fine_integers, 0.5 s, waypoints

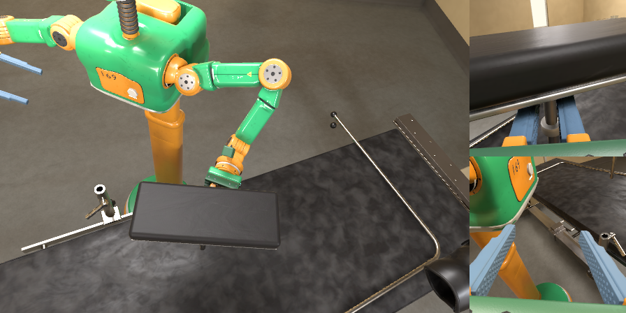R 236 -202 376, -26 91 -31, 95 18 -26, 80. L 396 371 367, 100 5 0, 5 -100 0, 16. Camera 661 443 1058, -55 -9 -83, -36 92 13
23551,-20161,37608,-13791,-13810,-6870,8000,39633,37107,36730,-22003,-567,-21933,1563

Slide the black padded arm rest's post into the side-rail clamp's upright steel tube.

23509,-20272,37588,-13772,-13811,-6877,8000,44764,22895,37160,-24210,5800,-24342,0
